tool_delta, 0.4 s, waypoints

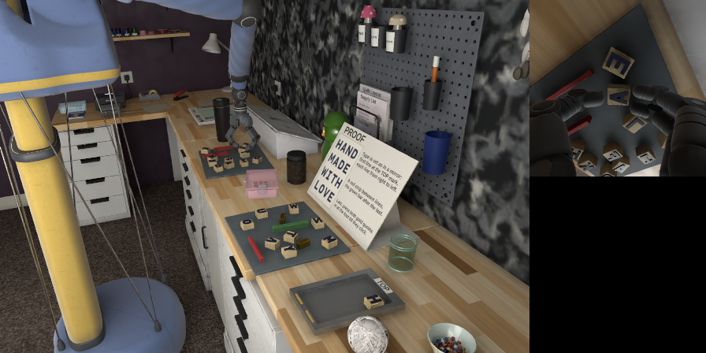R -132 691 1874, -1 100 0, 93 0 -37, 41, tips 0 -32 159, 15 31 160, -15 31 161. Base. Camera 1460, -2 41 91, 100 4 0

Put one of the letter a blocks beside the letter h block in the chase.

R500502501500500500500t500500500i500500500m500500500
